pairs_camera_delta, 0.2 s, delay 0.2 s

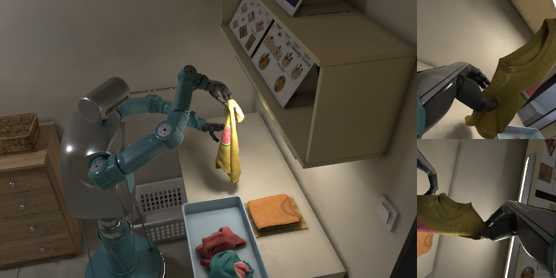R 86 -156 1676, 59 80 1, 64 -48 60, 0, tips 15 39 126, 18 53 126, 4 49 127. L 70 -2 1858, 34 69 -64, -94 23 -26, 43, tips 15 -18 124, 21 -76 125, 4 -76 125. Base. Camera 1378, -3 -80 -60

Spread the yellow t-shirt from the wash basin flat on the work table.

R: position x=+0 y=+0 z=+0 thumb thumb_x=+2 thumb_y=+23 thumb_z=-9 index index_x=+1 index_y=-16 index_z=-6 middle middle_x=+1 middle_y=-8 middle_z=-4 | L: position x=+2 y=+3 z=-4 thumb thumb_x=+0 thumb_y=+0 thumb_z=+0 index index_x=+0 index_y=+0 index_z=+0 middle middle_x=+0 middle_y=+0 middle_z=+0 | base forward=+0 left=+0 turn_left=+0.0
